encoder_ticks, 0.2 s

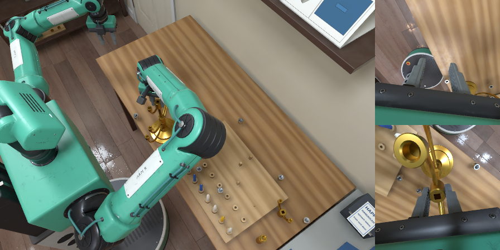R joints 127 5 -113 103 -55 67 42, 455 78 241, -1 0 -100, -66 75 1, 27. L joints 91 80 -68 115 101 -111 90, 446 451 284, 0 0 -100, 80 -60 0, 44. Torso joints 629. Base. Camera 226 -487 1146, 26 40 -88, 81 -58 -3
3495,2104,763,3218,1428,2807,2522,27,3084,2962,1279,3362,3195,787,3075,44,629,0,0,2048

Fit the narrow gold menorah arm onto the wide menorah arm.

3491,2099,756,3226,1413,2794,2528,18,3084,2963,1279,3362,3195,787,3075,44,629,0,0,2048
